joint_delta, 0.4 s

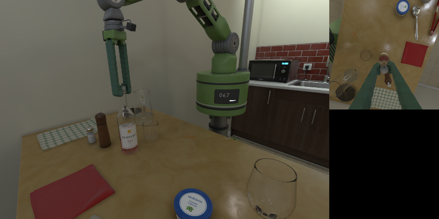R joints 46 49 62 0 69 65, 566 -513 1194, 0 -1 -100, 94 -35 0, 30. Torso joints 185. Camera 1186 -273 1320, -94 -11 -32, -10 99 -4

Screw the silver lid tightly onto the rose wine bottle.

R500511498502497848491
